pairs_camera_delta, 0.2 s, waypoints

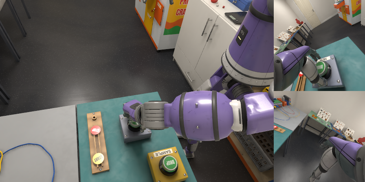R 92 -393 750, -7 65 76, -100 -6 -4, 96, tips 15 -12 123, 21 106 124, 4 106 125, -13 107 122. L -5 113 663, -6 64 76, 54 67 -51, 75, tips 15 -2 124, 24 -92 125, 6 -91 125, -10 -40 65. Camera 649, 7 -65 -76

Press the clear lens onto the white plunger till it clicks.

R: position x=+0 y=+0 z=+0 | L: position x=+0 y=-5 z=-7 grip=+1 thumb thumb_x=+0 thumb_y=+0 thumb_z=+0 index index_x=+0 index_y=+0 index_z=+0 middle middle_x=+0 middle_y=+0 middle_z=+0 ring ring_x=+0 ring_y=+0 ring_z=+0
